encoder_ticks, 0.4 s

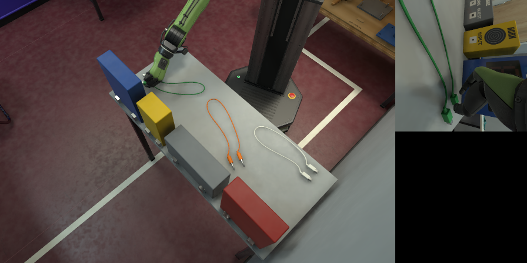R joints 0 25 80 -29 -28, 523 -415 28, 29 -64 -71, 91 41 0, 15, tips 15 26 124, 15 68 126, 6 44 75, -10 40 66. Torso joints 813. Camera 1076 116 1029, -38 -21 -90, -43 90 -3
2051,2328,2960,1714,1728,15,15,26,124,15,68,126,6,44,75,-10,40,66,813

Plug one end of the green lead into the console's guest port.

2064,2320,2913,1749,1718,15,15,26,124,16,68,126,6,44,75,-10,40,67,813
